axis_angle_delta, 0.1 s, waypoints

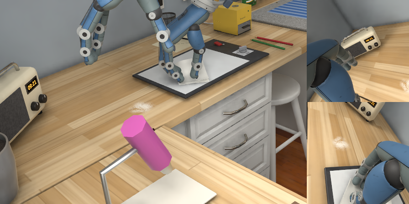R 677 -207 799, -8 2 -100, 99 14 -8, 20, tips 26 51 198, 37 97 199, 7 98 199, -22 99 194. L 793 80 1011, 0 0 -100, -100 0 0, 154, tips 27 17 196, 37 -167 198, 7 -168 200, -22 -169 194. Camera 619 1021 1368, 13 -87 -47, -99 -8 -11

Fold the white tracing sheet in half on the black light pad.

right position: -0.5 -0.6 -0.4; rotation: -0.04 0.10 0.99 4.8; gripper: 2.2; thumb: 0.0 0.0 0.0; index: 0.0 0.3 0.1; middle: 0.0 0.1 0.0; ring: 0.0 0.1 0.0
left position: -0.1 0.1 0.0; rotation: 0.22 -0.90 0.38 0.1; index: 0.0 0.0 0.0; middle: 0.0 0.0 0.0
